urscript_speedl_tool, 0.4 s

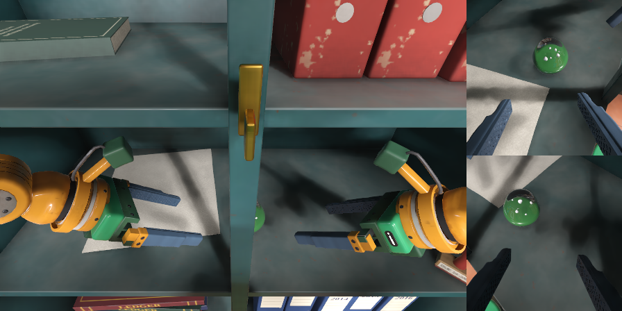R 142 323 238, -48 72 50, 75 4 66, 80. L -84 319 243, 62 69 37, 53 -1 -85, 80. Head 0 38. Camera 401, 0 61 79, 100 0 0

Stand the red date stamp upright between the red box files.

speedl(in_tool([-0.110, 0.062, -0.123, -0.20, -0.15, 0.68]), a=5) # right
rq_move(0) # right
speedl(in_tool([0.053, 0.013, 0.074, 0.00, -0.01, 0.04]), a=5) # left
rq_move(0) # left
set_head([0.00, 0.00])
